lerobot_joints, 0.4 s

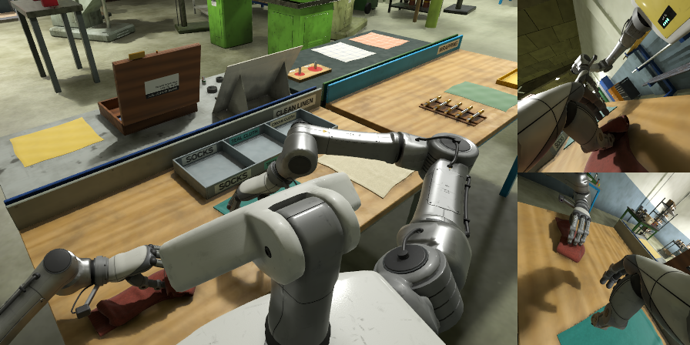R joints 64 72 -54 118 -93 58 -172, 512 -151 113, 0 0 -100, 61 79 0, 59, tips 12 13 134, 25 88 136, 7 88 135, -12 89 131. L joints 34 56 -35 118 131 -49 -63, 486 75 44, -8 -66 -74, 9 74 -67, 36, tips 14 -25 134, 25 -77 135, 6 -77 135, -11 -77 131. Torso joints 654. Base. Camera -125 123 755, 74 -34 -58, -43 -90 -1
{"right_j1.pos": 64.1, "right_j2.pos": 71.9, "right_j3.pos": -54.0, "right_j4.pos": 117.9, "right_j5.pos": -92.7, "right_j6.pos": 57.9, "right_j7.pos": -171.6, "right_grip.pos": 57, "right_thumb_x.pos": 12.3, "right_thumb_y.pos": 12.7, "right_thumb_z.pos": 134.5, "right_index_x.pos": 24.9, "right_index_y.pos": 88.3, "right_index_z.pos": 135.6, "right_middle_x.pos": 6.5, "right_middle_y.pos": 88.4, "right_middle_z.pos": 135.5, "right_ring_x.pos": -11.5, "right_ring_y.pos": 88.9, "right_ring_z.pos": 131.5, "left_j1.pos": 34.2, "left_j2.pos": 56.2, "left_j3.pos": -35.3, "left_j4.pos": 117.6, "left_j5.pos": 130.8, "left_j6.pos": -48.6, "left_j7.pos": -62.7, "left_grip.pos": 35, "left_thumb_x.pos": 14.3, "left_thumb_y.pos": -24.5, "left_thumb_z.pos": 134.3, "left_index_x.pos": 25.0, "left_index_y.pos": -77.1, "left_index_z.pos": 135.5, "left_middle_x.pos": 6.2, "left_middle_y.pos": -76.8, "left_middle_z.pos": 135.2, "left_ring_x.pos": -11.4, "left_ring_y.pos": -77.2, "left_ring_z.pos": 131.2, "t1.pos": 654.1, "forward.pos": 0.0, "left.pos": 0.0, "turn_left.pos": 0.0}

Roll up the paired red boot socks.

{"right_j1.pos": 64.1, "right_j2.pos": 71.9, "right_j3.pos": -54.0, "right_j4.pos": 117.9, "right_j5.pos": -92.7, "right_j6.pos": 57.9, "right_j7.pos": -171.6, "right_grip.pos": 57, "right_thumb_x.pos": 12.1, "right_thumb_y.pos": 12.6, "right_thumb_z.pos": 134.4, "right_index_x.pos": 24.9, "right_index_y.pos": 88.5, "right_index_z.pos": 135.6, "right_middle_x.pos": 6.5, "right_middle_y.pos": 88.9, "right_middle_z.pos": 135.5, "right_ring_x.pos": -11.5, "right_ring_y.pos": 89.1, "right_ring_z.pos": 131.5, "left_j1.pos": 38.1, "left_j2.pos": 59.5, "left_j3.pos": -36.2, "left_j4.pos": 119.3, "left_j5.pos": 129.1, "left_j6.pos": -49.8, "left_j7.pos": -57.8, "left_grip.pos": 50, "left_thumb_x.pos": 13.2, "left_thumb_y.pos": -15.3, "left_thumb_z.pos": 134.3, "left_index_x.pos": 25.1, "left_index_y.pos": -85.5, "left_index_z.pos": 135.5, "left_middle_x.pos": 6.3, "left_middle_y.pos": -86.2, "left_middle_z.pos": 135.2, "left_ring_x.pos": -11.4, "left_ring_y.pos": -86.5, "left_ring_z.pos": 131.2, "t1.pos": 654.0, "forward.pos": 0.0, "left.pos": 0.1, "turn_left.pos": 0.0}
